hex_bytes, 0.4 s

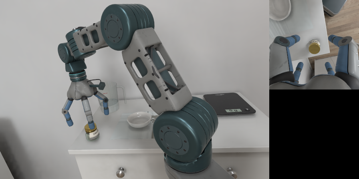R -230 315 606, 0 100 0, -93 0 -38, 124, tips 0 -72 157, 72 0 158, 0 72 158, -72 0 158. Camera 418, -5 35 94, 99 13 0

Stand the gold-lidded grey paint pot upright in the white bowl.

8008128948008008005948008A28017718008008007728008828007FF
